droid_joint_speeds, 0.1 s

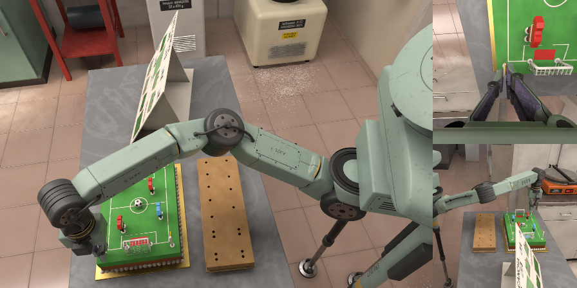R joints 8 116 -99 61 -64 95 124, 800 250 109, 0 0 -100, -95 -30 0, 4. Torso joints 617. Base. Camera 461 481 907, 12 -60 -79, -98 -20 0

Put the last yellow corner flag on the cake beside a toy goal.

[0.03, 0.02, 0.01, 0.07, -0.01, -0.04, 0.03, 0.85, -0.001, 0.000, 0.000, 0.00]
